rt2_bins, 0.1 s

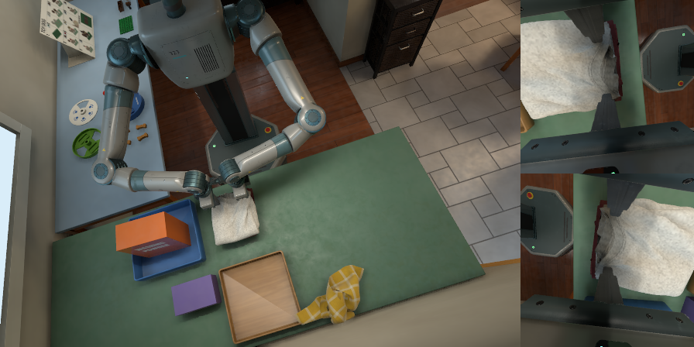R 564 -114 79, 0 0 -100, 100 -1 0, 0. L 563 20 78, 1 0 -100, -100 0 -1, 0. Base. Camera 1002 174 1244, -40 -5 -91, 23 96 -16

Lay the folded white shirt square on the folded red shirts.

0 127 128 128 128 128 128 254 127 128 128 128 128 128 255 128 128 128
